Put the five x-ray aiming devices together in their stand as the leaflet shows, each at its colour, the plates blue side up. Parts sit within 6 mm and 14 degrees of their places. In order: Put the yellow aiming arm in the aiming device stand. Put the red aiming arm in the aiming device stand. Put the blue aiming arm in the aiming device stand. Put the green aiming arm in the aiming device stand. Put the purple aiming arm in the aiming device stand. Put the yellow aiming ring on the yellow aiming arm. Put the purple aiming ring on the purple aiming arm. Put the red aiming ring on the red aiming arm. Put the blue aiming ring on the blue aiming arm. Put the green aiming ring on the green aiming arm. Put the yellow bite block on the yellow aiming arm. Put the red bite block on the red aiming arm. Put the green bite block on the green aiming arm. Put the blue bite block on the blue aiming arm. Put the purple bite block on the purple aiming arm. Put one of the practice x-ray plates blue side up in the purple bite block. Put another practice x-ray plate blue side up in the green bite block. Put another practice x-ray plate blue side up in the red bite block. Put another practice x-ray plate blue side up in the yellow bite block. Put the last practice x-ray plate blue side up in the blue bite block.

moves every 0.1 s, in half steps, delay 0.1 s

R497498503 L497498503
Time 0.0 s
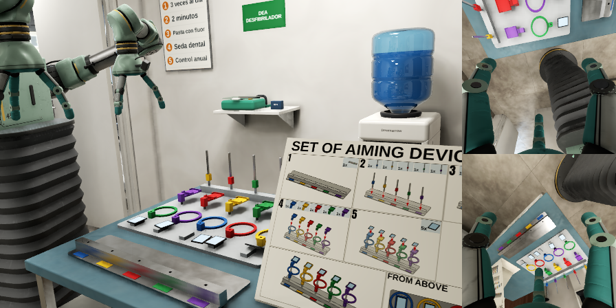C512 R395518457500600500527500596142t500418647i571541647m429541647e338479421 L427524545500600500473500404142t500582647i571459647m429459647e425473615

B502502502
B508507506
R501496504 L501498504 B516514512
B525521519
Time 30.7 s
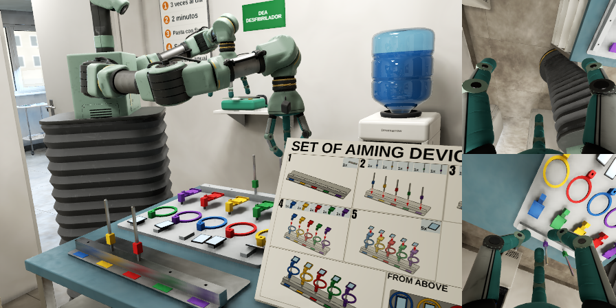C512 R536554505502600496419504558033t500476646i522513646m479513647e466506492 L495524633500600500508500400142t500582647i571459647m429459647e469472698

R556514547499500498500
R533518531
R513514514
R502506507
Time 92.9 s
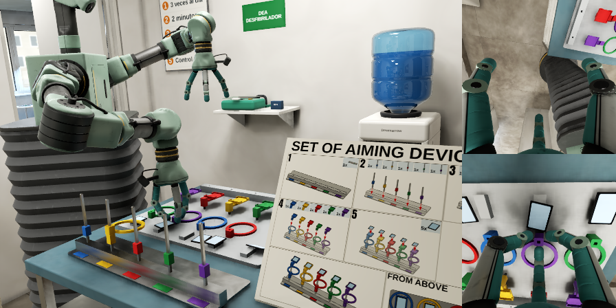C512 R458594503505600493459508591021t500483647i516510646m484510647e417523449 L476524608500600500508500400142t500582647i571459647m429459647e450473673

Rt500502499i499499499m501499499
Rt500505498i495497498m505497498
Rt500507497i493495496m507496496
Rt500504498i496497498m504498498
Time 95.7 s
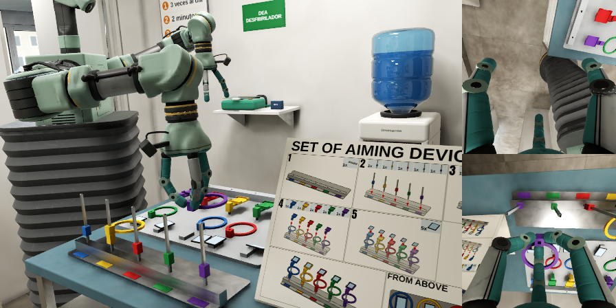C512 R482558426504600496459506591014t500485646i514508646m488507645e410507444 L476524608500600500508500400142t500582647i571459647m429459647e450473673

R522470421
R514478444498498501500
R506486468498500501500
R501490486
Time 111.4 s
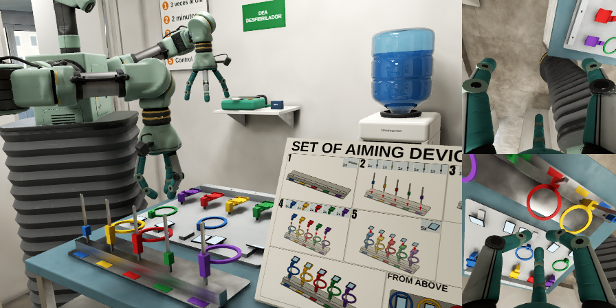C512 R463567466499600503417498556028t500478647i519511646m481511646e399506440 L476524608500600500508500400142t500582647i571459647m429459647e450473673

R552558606507434496500
R548558597507438496500
R541558582507446498500
R527552556504464499500
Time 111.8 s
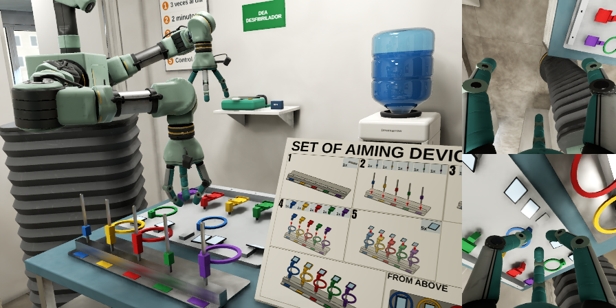C512 R473577484499600507402498520028t500478647i519511646m481511646e413515445 L476524608500600500508500400142t500582647i571459647m429459647e450473673

R513544532
R503526513
hold
hold
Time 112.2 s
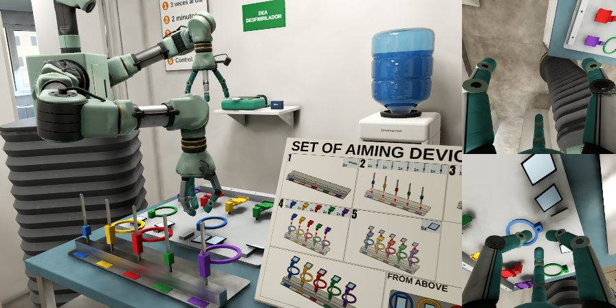C512 R476585489498600508400497508028t500478647i519511646m481511646e417519447 L476524608500600500508500400142t500582647i571459647m429459647e450473673

hold
hold
hold
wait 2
R498510501
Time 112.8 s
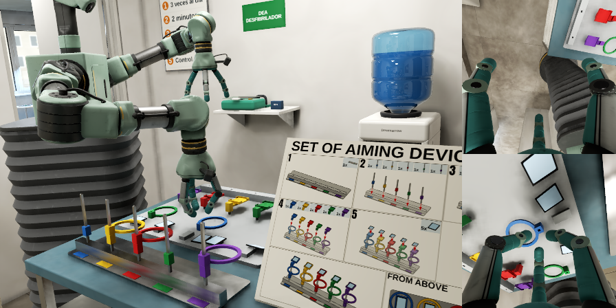C512 R476585489498600508400498508028t500478647i519511646m481511646e417519448 L476524608500600500508500400142t500582647i571459647m429459647e450473673

R500522500500502500500t500501500
R502534500t500504498i496498498m505497498
R502534500t500501500i500501500m500499500
R500532500t500503499i496498499m504498499
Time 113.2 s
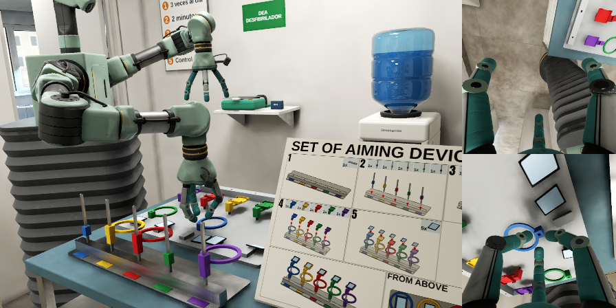C512 R476589489498600508400497509024t500480646i517510645m483510646e417520448 L476524608500600500508500400142t500582647i571459647m429459647e450473673

R498526500t500505498i494496497m506496497
Rt500499501i501500501m499501501
R498504501
hold
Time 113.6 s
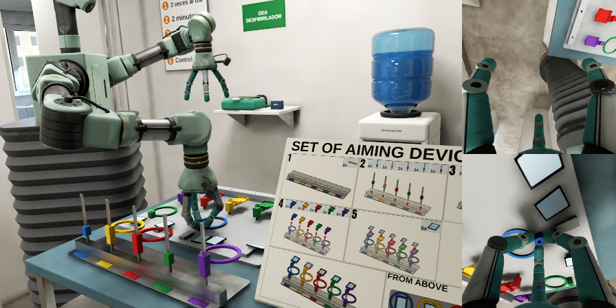C512 R476594489498600508400497509022t500481646i516509646m483510646e417522449 L476524608500600500508500400142t500582647i571459647m429459647e450473673

Rt500503500i498499501m502499501
Rt500505500i496498500m504498500
Rt500503500i498499500m502499500
Rt500504499i495497498m505497498
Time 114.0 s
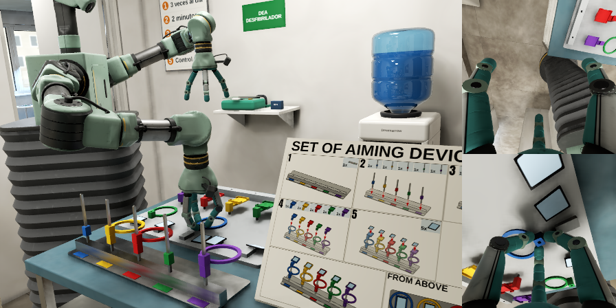C512 R476594489498600508400497509018t500483647i515509647m485509647e417522449 L476524608500600500508500400142t500582647i571459647m429459647e450473673

Rt500507497i492495496m509495496
R498498501t500509496i489494494m511493494
hold
Ri491495495
Rt500506497i493496497m508495496
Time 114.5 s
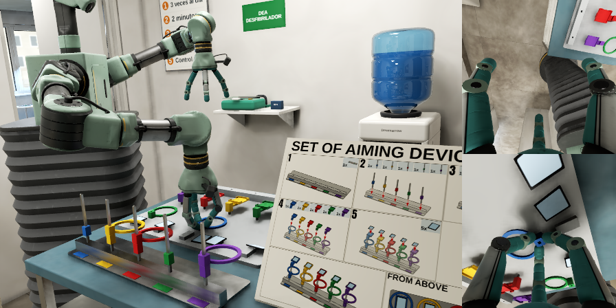C512 R476594489498600508400498509014t500485646i513507645m487508646e417522449 L476524608500600500508500400142t500582647i571459647m429459647e450473673

Rt500504498i495497498m506496497
hold
Ri494497497
Rt500505498
hold
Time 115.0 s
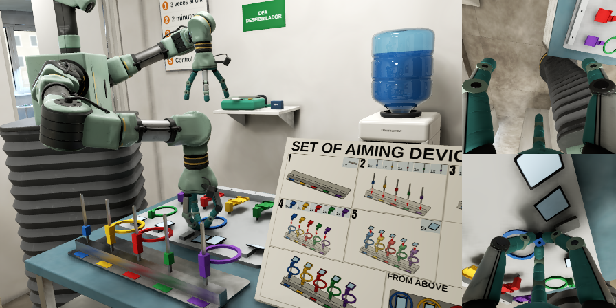C512 R476594489498600508400498509014t500485646i513507646m487508646e417522449 L476524608500600500508500400142t500582647i571459647m429459647e450473673

hold
R498482501
R498462501
R484434498
R465416491
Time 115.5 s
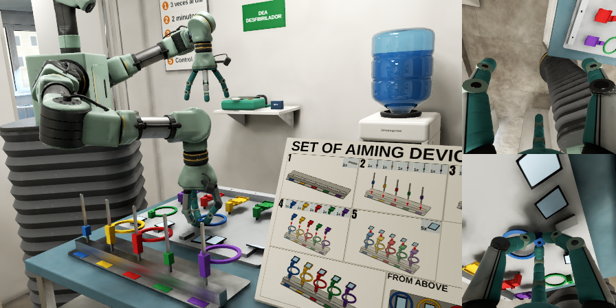C512 R476591489498600508400498509014t500485646i513507646m487508646e417522448 L476524608500600500508500400142t500582647i571459647m429459647e450473673

R437414480500502500500
R412426472
R393438465500502500500t500506497m507495496
R387446464i493497497
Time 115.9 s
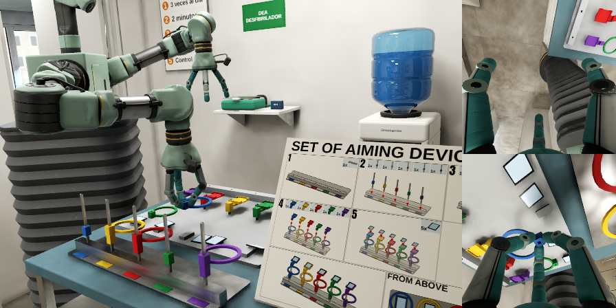C512 R465577485499600508401498510014t500485646i513507646m487508646e409513444 L476524608500600500508500400142t500582647i571459647m429459647e450473673

R386448463
R387448464t500506497i493496496m507494496
R387448464m508494495e380430493
R387448464t500507497e376436502
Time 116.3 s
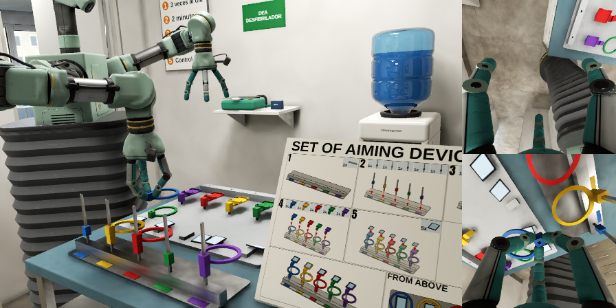C512 R443567478499600508401498510014t500485646i512507645m486508646e383497438 L476524608500600500508500400142t500582647i571459647m429459647e450473673

R387448464m508494496
R387448464502502499500
R395452466
R404458470
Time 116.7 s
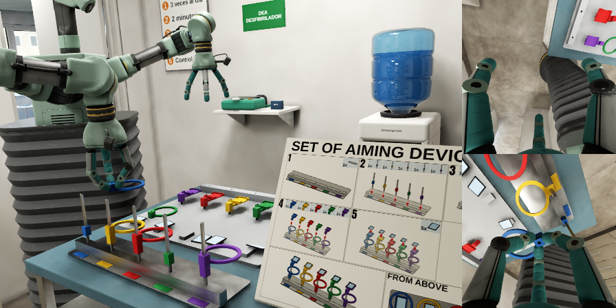C512 R427560472500600509401499511014t500485646i512507645m486508646e365489440 L476524608500600500508500400142t500582647i571459647m429459647e450473673

R423466477e418470533
R443472482
R466482489
hold
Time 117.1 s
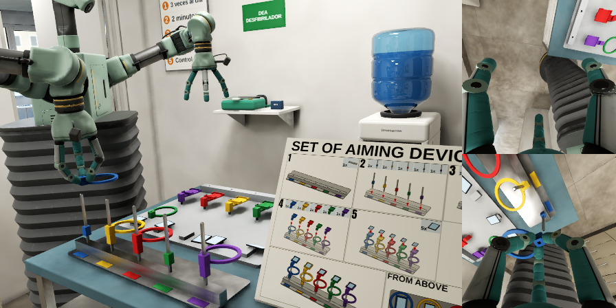C512 R414554467500600509401499511014t500485646i512507645m486508646e347482447 L476524608500600500508500400142t500582647i571459647m429459647e450473673

hold
hold
hold
hold
hold
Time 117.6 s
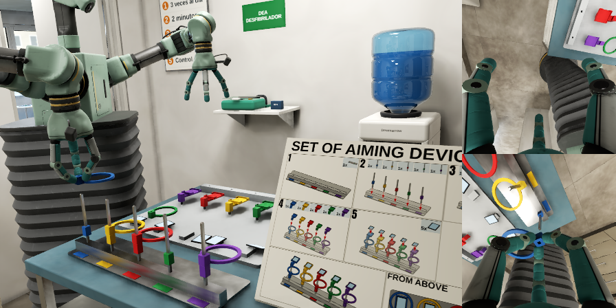C512 R413554467500600509401499511014t500485646i512507645m486508646e345481448 L476524608500600500508500400142t500582647i571459647m429459647e450473673

hold
R498512501500498498500
R498526501501496496500
R498530501
R498524501
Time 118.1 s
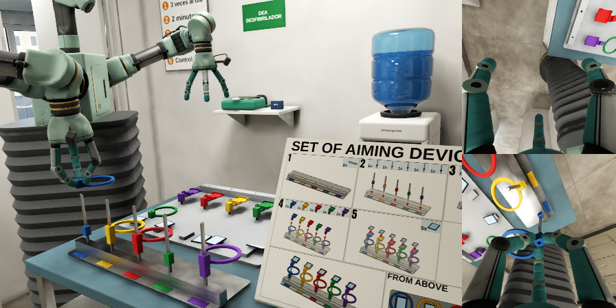C512 R413557467501600510400500510014t500485646i512507645m486508646e345481448 L476524608500600500508500400142t500582647i571459647m429459647e450473673

R498518501
R498516501
hold
hold
